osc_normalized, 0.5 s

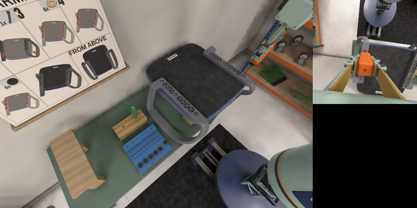R -153 -526 384, 0 -9 -100, 100 -1 0, 41. Base. Camera 544 -409 841, -31 -39 -87, -78 63 -1

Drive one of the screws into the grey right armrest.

[0.003, 0.001, -0.004, 0.000, 0.000, 0.000, 0.77, 0.000, 0.000, 0.000]
